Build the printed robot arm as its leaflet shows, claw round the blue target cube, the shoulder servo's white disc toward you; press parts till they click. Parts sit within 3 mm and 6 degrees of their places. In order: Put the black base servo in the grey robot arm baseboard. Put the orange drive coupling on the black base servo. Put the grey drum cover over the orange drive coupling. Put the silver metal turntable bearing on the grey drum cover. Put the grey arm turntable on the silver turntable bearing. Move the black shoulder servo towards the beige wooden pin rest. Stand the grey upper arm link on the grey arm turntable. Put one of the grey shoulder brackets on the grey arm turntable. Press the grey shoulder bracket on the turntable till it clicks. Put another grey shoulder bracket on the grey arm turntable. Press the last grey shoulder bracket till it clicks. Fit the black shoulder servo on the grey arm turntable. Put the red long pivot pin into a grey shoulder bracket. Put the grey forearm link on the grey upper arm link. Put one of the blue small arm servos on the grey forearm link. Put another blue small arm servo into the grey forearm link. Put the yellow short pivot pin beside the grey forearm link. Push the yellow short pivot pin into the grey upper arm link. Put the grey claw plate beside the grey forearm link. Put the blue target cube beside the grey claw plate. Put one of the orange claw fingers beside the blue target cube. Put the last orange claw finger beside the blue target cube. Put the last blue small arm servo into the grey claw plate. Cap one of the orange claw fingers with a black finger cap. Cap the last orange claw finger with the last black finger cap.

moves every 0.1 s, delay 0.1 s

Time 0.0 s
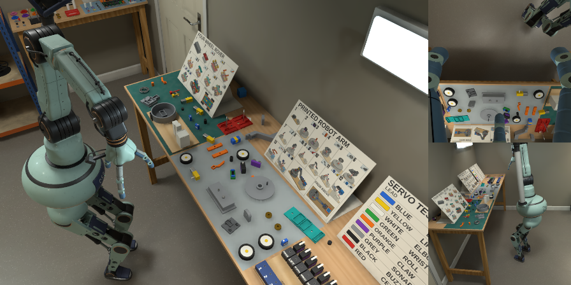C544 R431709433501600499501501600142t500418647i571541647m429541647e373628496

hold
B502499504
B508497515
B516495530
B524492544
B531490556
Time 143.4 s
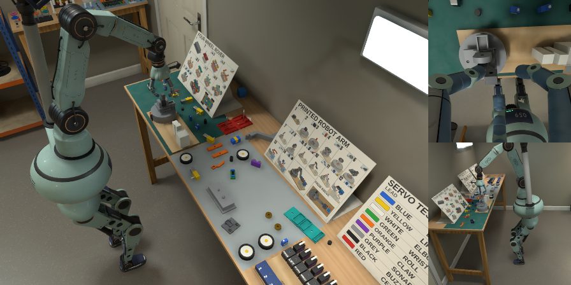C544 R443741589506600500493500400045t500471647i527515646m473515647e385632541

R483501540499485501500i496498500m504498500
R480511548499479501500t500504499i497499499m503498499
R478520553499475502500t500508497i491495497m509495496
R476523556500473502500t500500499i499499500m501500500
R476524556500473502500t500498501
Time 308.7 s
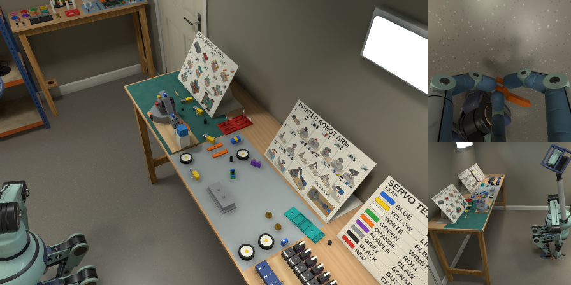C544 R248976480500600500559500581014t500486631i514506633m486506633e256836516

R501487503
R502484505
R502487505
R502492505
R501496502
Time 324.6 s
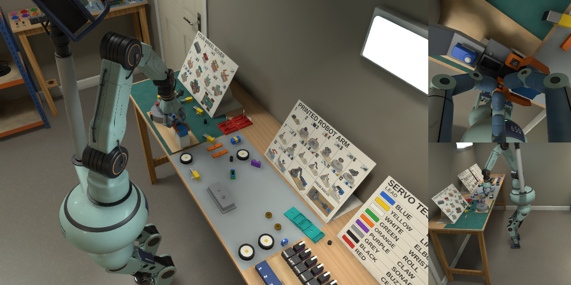C544 R456760553509600499548495412014t500487631i515506633m486506633e430635496

R500503500
R500503500
hold
hold
hold
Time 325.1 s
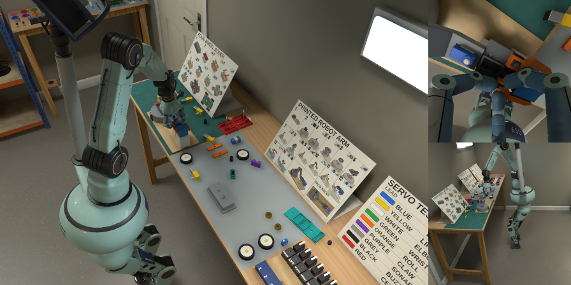C544 R456761553509600499548495412013t500487631i515506633m486506633e430635497

Rt500502499i493498496m507498496
Rt500499500i499500500m501500500
Rt500498500i502501500m498501500
R500499500t500495500i504502500m496502500
Rt500496500
R500499500t500497501i502502500m497503500
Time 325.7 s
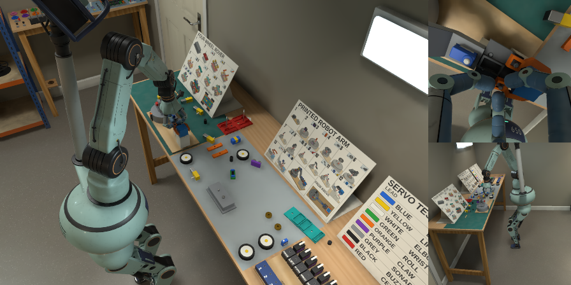C544 R456761553509600499548495412019t500484631i517507633m484507633e430635497

R500494500t500498502i500502500m499502500
R500488500
R500479500t500499501
R500473500t500499500i500501500
R500477500
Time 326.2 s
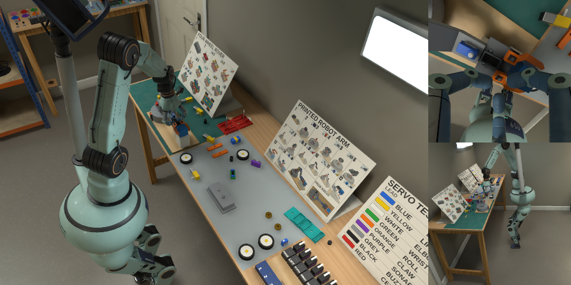C544 R456756553509600500548495412023t500481633i518509633m482509633e428634494

R500486500
R500493501m501501499
hold
R500500500
hold
Rm499500501
Rt500493507i506504506m493504507
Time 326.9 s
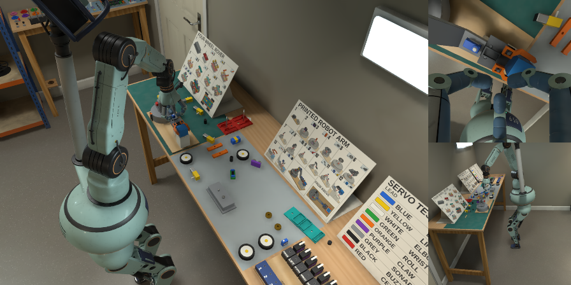C544 R456748553509600499548495412024t500480632i518510633m483510632e427632490

Rt500474515i522513514m477513515
Rt500456515i538522515m462522515
Rt500452508i545526508m455526508
Rt500463500m467519500
Rt500479497i519511497m481511497
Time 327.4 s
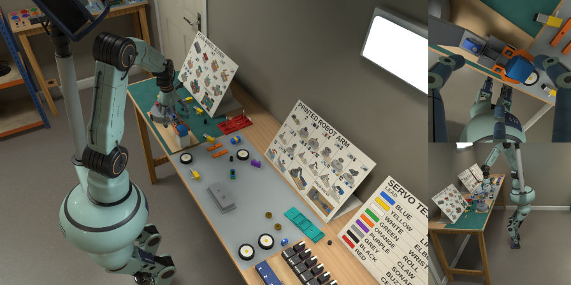C544 R456748553509600499548495412105t500439649i552530650m448530650e427632490

hold
hold
hold
hold
R501496499t500509501i493496500m508496500
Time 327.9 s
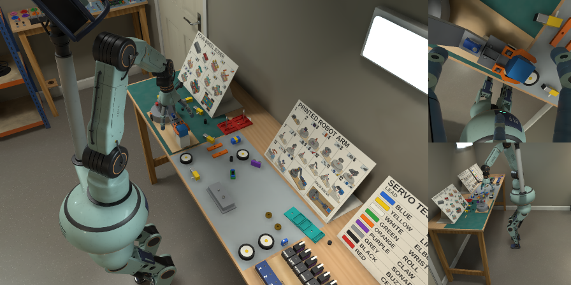C544 R456748553509600499548495412142t500418646i571541647m429541647e427632490

R503492496t500513500i490494500m511494500
R510491488t500512500i490495500
R517494479500501500500t500508499i491495499m508495499
R524498470500502500500t500505500i491495500m509495500
R529502464499502500500t500504500i491495500m509494500
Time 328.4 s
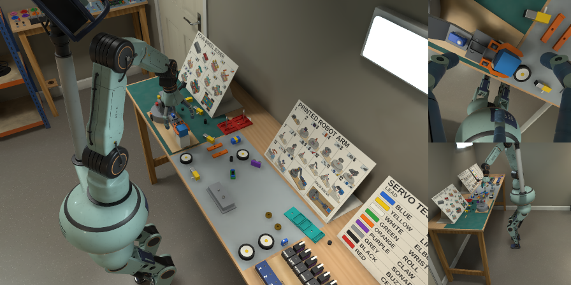C544 R462745546509600500547495412118t500433647i557533647m442534647e426630485

R532505460499503500500t500505500i490494500m510494500
R534506458499505500500t500507500i490494500m509494500
R535507457499506500500t500508500i490494500m510494500
R535507458499505499500t500508500i490494500m510494500
R535507457499505499500t500508500i490494500m510494500
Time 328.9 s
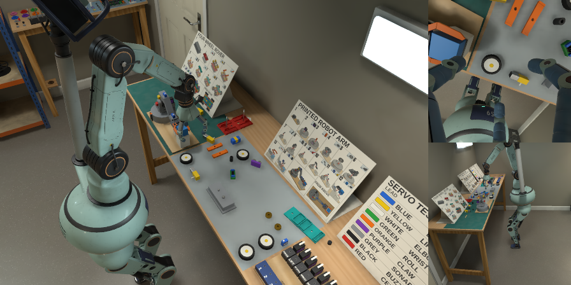C544 R479748524508600498540495409089t500442647i543525647m456525647e427629478

R534507457499505500500t500508500i490494500m510494500
R535508457499506500500t500509500i489494500m511494500
R536508457499506499500t500511500i489494500m511494500
R535507457499505499500t500512500i490494500m510494500
R535507457498505499500t500512500i495497500m505497500
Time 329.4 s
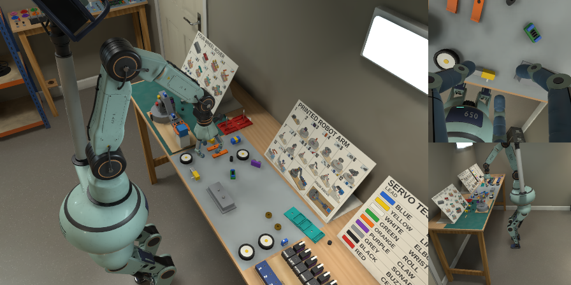C544 R498752500508600497531495405056t500457647i528516647m471516647e434630476

R535507457498505499500t500512500i497498500m504498500
R535508457499506500500t500503500i497499499m503499499
R535508457499506500500t500503499i493496498m508496498
R536508457499505499500t500505500i499500500m501500500
R536507457498505499500t500506498i496497498m504497498
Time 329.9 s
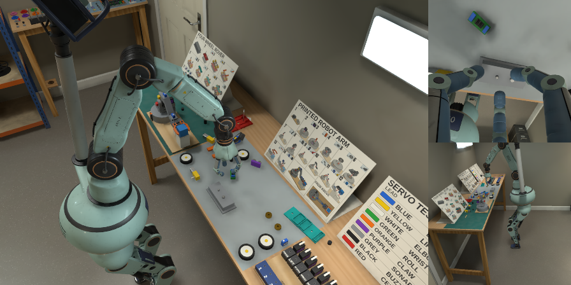C544 R516756476507600495521494403037t500468646i521512646m479512646e446635472

R535507457498506500500t500510497i491495496m509495496
R535508457499506500500t500501501i503501501m497501501
R535508457499505499500t500499502i505503502m495503502
R535508458499505499500t500497502
R535508457499505499500
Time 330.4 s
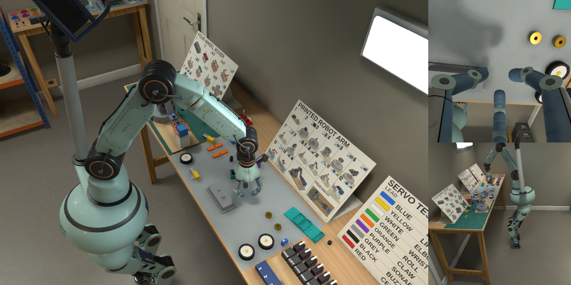C544 R534760452506600494512493401034t500473647i521512646m479512646e461643465

R535508457499505499500
R536507457498506499500
R535507458498505499500
R534508458499504499500
R531509462499503500500
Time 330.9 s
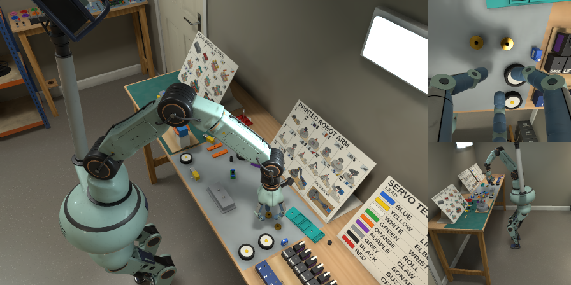C544 R552763429506599491502491400037t500473647i523513647m477513647e475655454

R526510468499502500500
R520512476
R515513482500501499500
R509511489
R504508496
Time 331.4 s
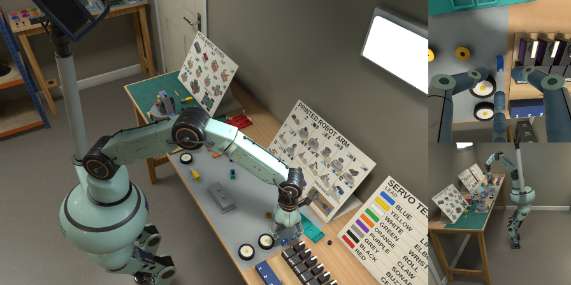C544 R563769414505599491499491400037t500473647i523513647m477513647e485670444

R501504500
hold
R500500500
hold
Rt500505500i496498500m504498500
R500502500
R500504500500499500500t500505500i496497500m504497500
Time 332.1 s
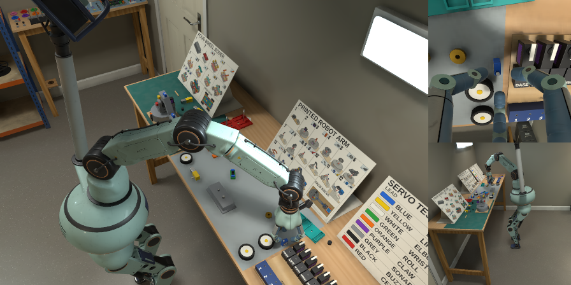C544 R564771414506599491499491400036t500474647i522513647m477513647e486672444

R499508500t500505500i496497500m504497500
R499510500t500503499i497498499m503498499
R500512500t500507497i491495496m509495496
R500512500t500503499i496498499m504498499
R500511500t500506498i492496497m508496497
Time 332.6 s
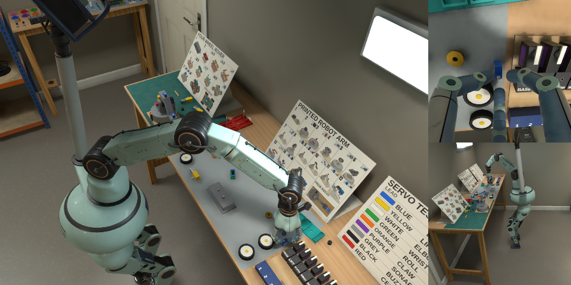C544 R564775414506599491500491400020t500482646i516509645m484509645e487674443

R500509500t500496502i504502502m497502502
R500507500t500497502i504502502
R500505500t500496502
R500503500
Ri501501501
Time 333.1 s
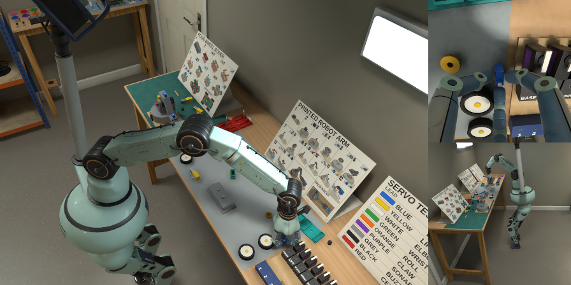C544 R564780414506599491500491400019t500482647i515508646m485509646e488676443

hold
Ri501502501
Rt500505500i496499501m503498501
Ri496498500
Rt500505500i495498500m504498500
Rt500501499i498499499m502499499
Rt500504498i494496497m505497497
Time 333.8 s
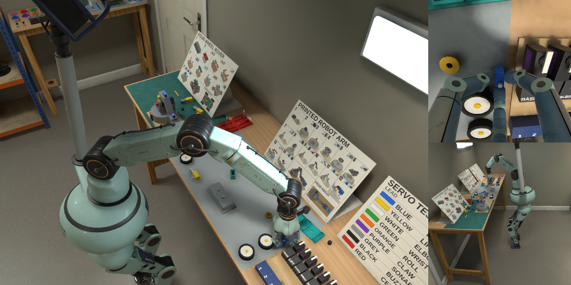C544 R564780414506599491500491400014t500485647i513508647m487508647e488676443

Rt500508496i490493494m509494495
Rt500510495i488492492m511493493
Rt500506497i492494495m507497496
Rm506497497
hold
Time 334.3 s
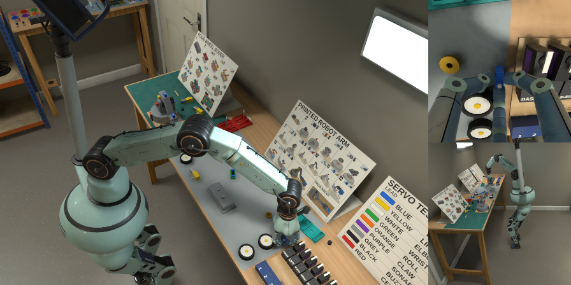C544 R564780414506599491500491400010t500486646i511507646m489506645e488676443

Ri493494496
R500499500
R500494500
R500488500
R500480500
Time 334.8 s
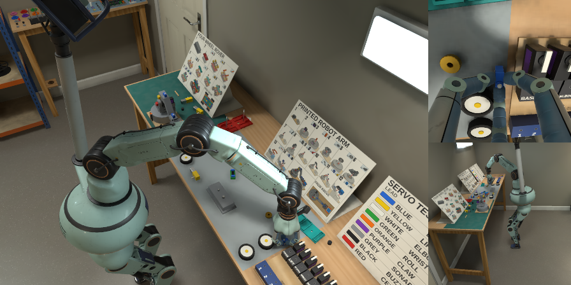C544 R564779414506599491500491400010t500486646i511507646m489506645e488676443

R500474500
R497475504
R492481510500499500500
R485486520500497500500
R477489531500495501500
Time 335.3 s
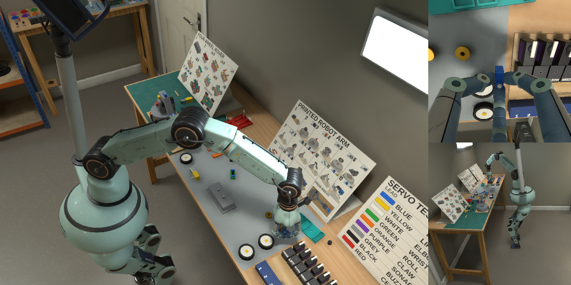C544 R563768415506599491500491400010t500486646i511507646m489506645e484668445

R470490541500491501500
R465491546501487502500t500507497i493493496
R462491548501485502500t500508496i492492495m507496496
R462491550501483502500t500509496i491491494m508496496
R462491551502482502500t500510495i490491493m509495495
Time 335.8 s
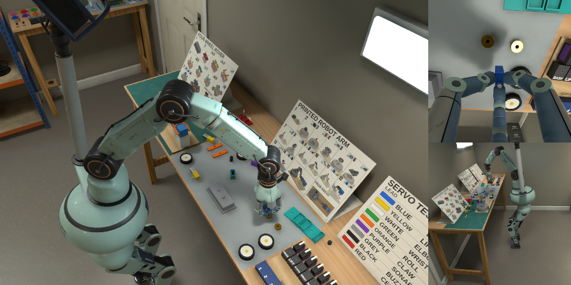C544 R547762437506600492519491402010t500486646i511507646m489506645e472652457

R462492550502481502500
R462492550501481502500m508495496
R462491550501482502500i490492494
R462491551502482502500
R463492550502482502500
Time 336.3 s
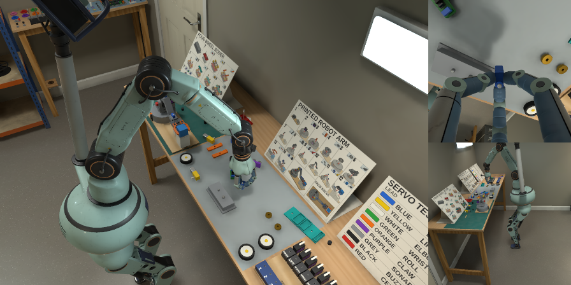C544 R526758465506600496551493414010t500486646i511506646m490506645e456640468

R462492550502481502500
R462491550502482501500
R463491550502482501500
R463492550502481501500
R462492551502481501500
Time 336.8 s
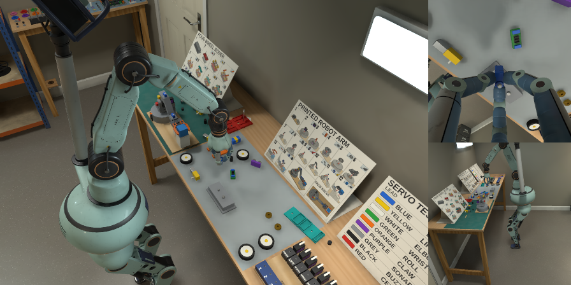C544 R506753493506600500577495436010t500486646i511506646m490506645e441633475

R462491551502482501500
R463491551502482501500
R463492551502482501500
R462492551502481501500
R462491551502481500500
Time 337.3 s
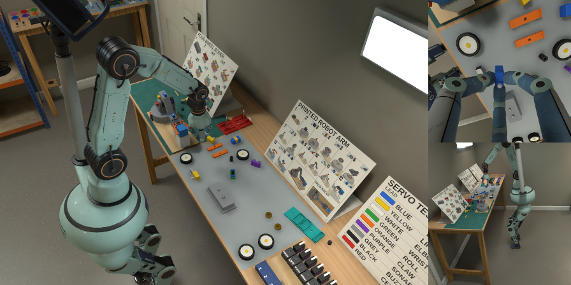C544 R486749520505600504594496466010t500486646i511506646m490506645e431630478

R462492551502482500500
R463494551502484500500
R465498548502487500500i491491494m507495496
R468503544502490501500
R475510535501494501500
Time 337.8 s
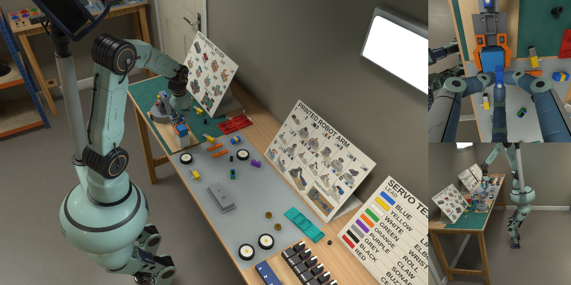C544 R467746547505600507600495496010t500486646i511506646m490506645e428630484

R483515525501497501500
R491515514t500509496i492492495m505496497
R497511506t500508496i493493496m504497498
R499506501i494493496m503498498
hold
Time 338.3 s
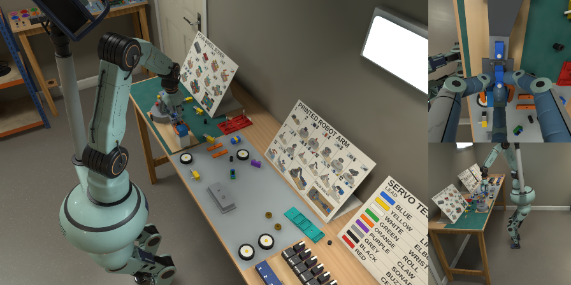C544 R458752559504600508600496502010t500486646i512506646m489506645e430634493

hold
hold
R501502500500502500500
R501504500500504501500
R500505500
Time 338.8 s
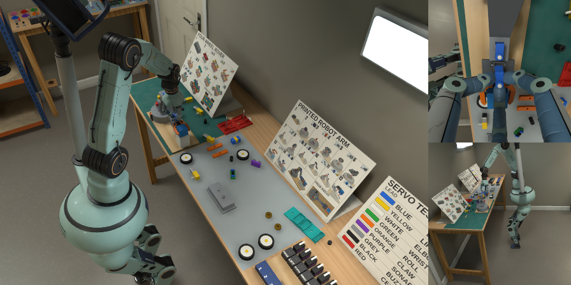C544 R458753559504600508600496500010t500486646i512506646m489506645e430634493

R500504500
R500504500
R500504500
R500504500
R500504500
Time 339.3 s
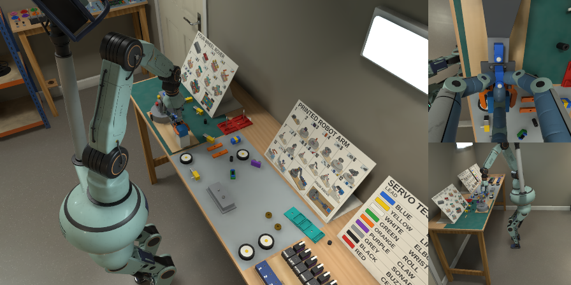C544 R459755559503600508600497498010t500486646i512506646m489506645e431634494

R500503500
hold
hold
Rt500506497i495495497m502498499
Rt500502499i498498499m501499500
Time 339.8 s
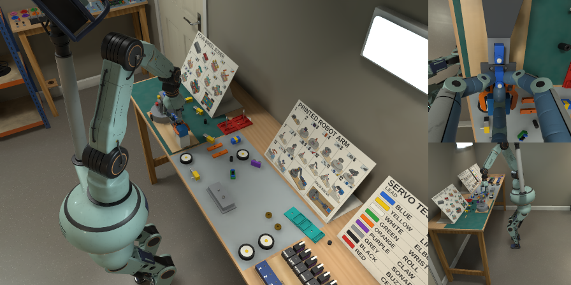C544 R458756559503600508600497498010t500486646i512506646m489506645e431635495

Rt500499500i501500500m499501500
Rt500497500i503501500m497502500
R500499500t500497500i503502500m497502500
hold
R500495500i502501500
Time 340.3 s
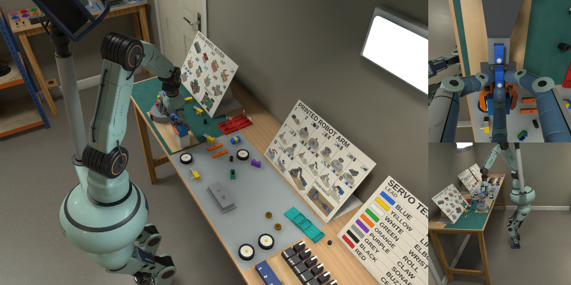C544 R459756559503600508600497498016t500483646i514508646m487508645e431635495

R500489500t500499500i502501500m498501500
R500478500t500498500m498501501
R500467501
R500458505500503500500
R500455511499506501500
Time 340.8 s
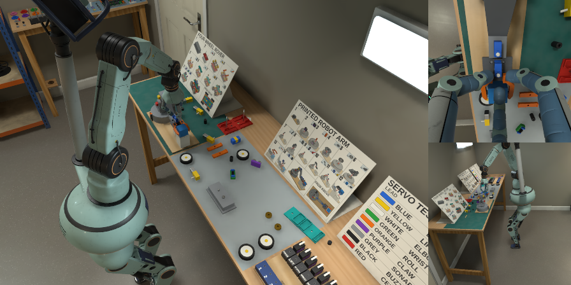C544 R459747559503600509600497498021t500481646i517509647m484509646e428632490

R500461523498507501500
R501473536498508501500
R501490549499510501500
R501503557499511501500m499500500
R501514558499511501500
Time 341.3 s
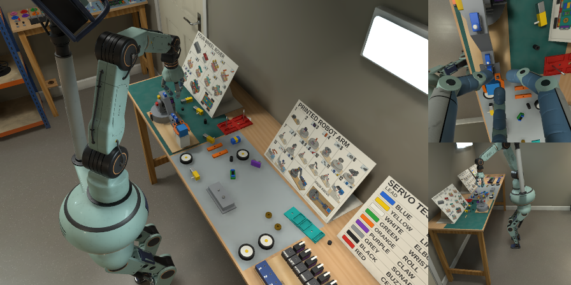C544 R459729574503600506599498484022t500481646i517509647m484509647e428634495

R501523556499511501500
R501533551499511501500
R501541545499511501500
R501548537500512501500
R500553528500512500500
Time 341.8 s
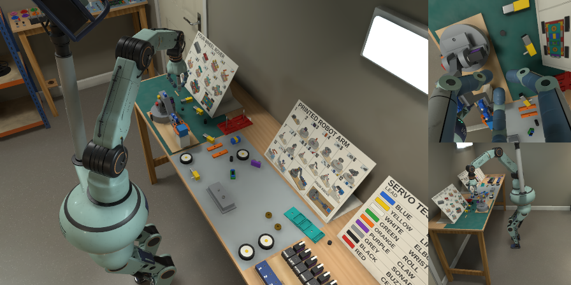C544 R460743602501600502593500464023t500481646i517509647m483509647e434653522

R500553519500510500500
R500548512500507500500
R501539506500505500500
R501529502500503500500
R500522501
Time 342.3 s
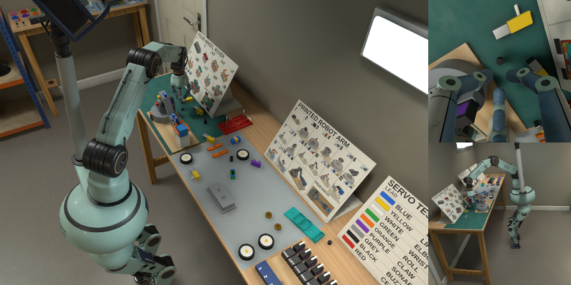C544 R460768611500600500586500449023t500481646i517509647m483509647e437670535

R500518501501501500500
R500510501
hold
hold
hold
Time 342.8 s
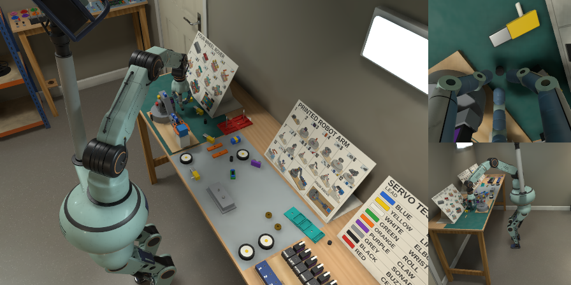C544 R460775612500600501585500447023t500481646i517509647m483509647e437674537

R500504500
R501509500
R501512500
R500511500
R500510500
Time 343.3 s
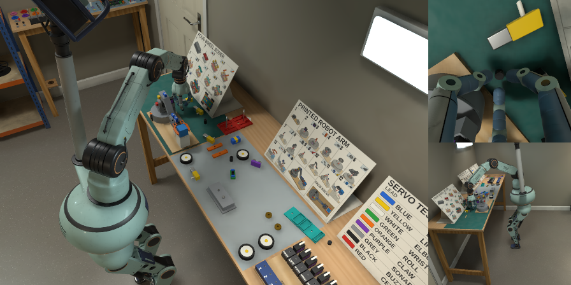C544 R460779612500600501585500447023t500481646i517509647m483509647e438675538

R500509500
R500507500
R500505500
hold
hold
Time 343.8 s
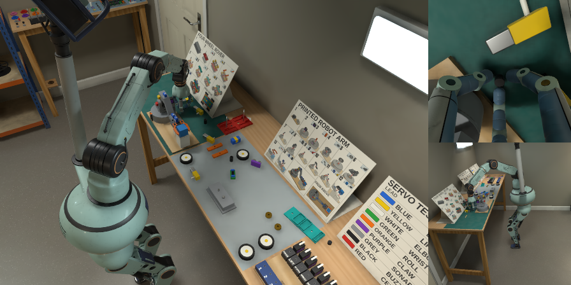C544 R460783612500600501585500447023t500481646i517509647m483509647e438677539

hold
Rt500504500i496498500m505498500
hold
Rt500504500i496498500m505498500
Rt500504500i495498500m505497500
Rt500504500i496498500m503498500
Rt500501499i497498498m503498498
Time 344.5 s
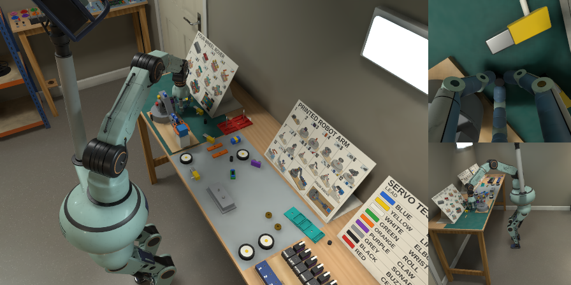C544 R460783612500600501585500447013t500485646i513507647m488507647e438677539

Rt500503498i495497496m506497496
hold
Rm505497497
Ri496498498
hold
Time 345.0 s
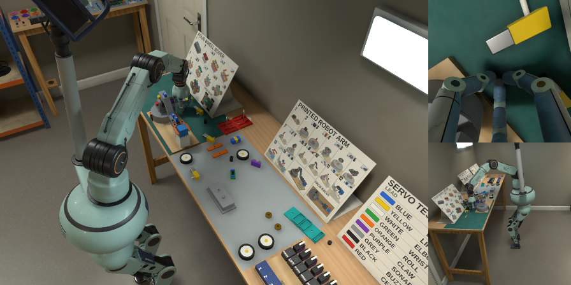C544 R460783612500600501585500447011t500485646i512507646m489506646e438677539

hold
R500494500
R500487500
R500476499
R500466498500501500500
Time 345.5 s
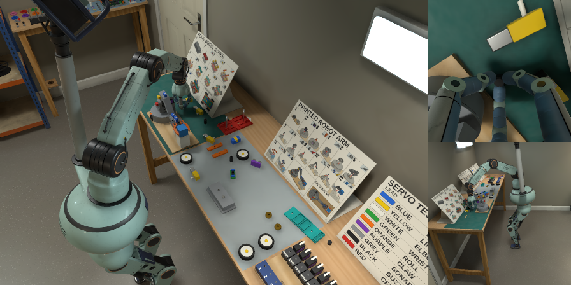C544 R460779612500600501585500447011t500485646i512507646m489506646e438676539

R501456493500506500500
R501452486499512500500
R503454471499517500500
R504460457499521500500
R505469447499522501500
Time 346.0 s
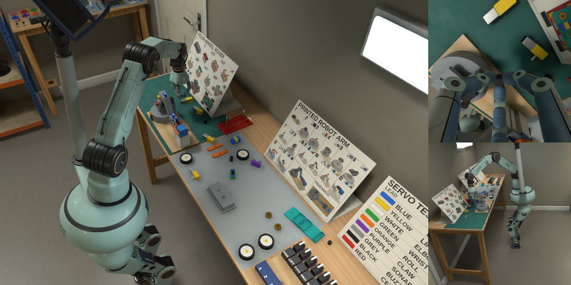C544 R461758605501600501576500434011t500485646i512507646m489506646e436661528

R505477442499522501500t500504498i497498499m504497498
R506484440499523501500
R505489441499522500500
R505495445499520500500
R505502451498517501500
